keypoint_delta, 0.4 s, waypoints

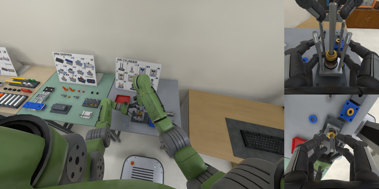R -1 648 363, 0 100 -1, 30 -1 -95, 23, tips 19 -20 147, 18 19 147, -18 19 147, -18 -20 146. L -19 732 359, 96 26 -14, -14 0 -99, 74, tips 18 45 147, 18 -45 147, -18 -22 147, -18 22 147. Base. Camera 831, 0 81 59, 100 0 0

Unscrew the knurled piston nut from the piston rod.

R491500511471499480530499519t500500500i500501499m500500500r500500500 L500500500499499496500499505t500500500i500500500m500509497r500489497 B500500500
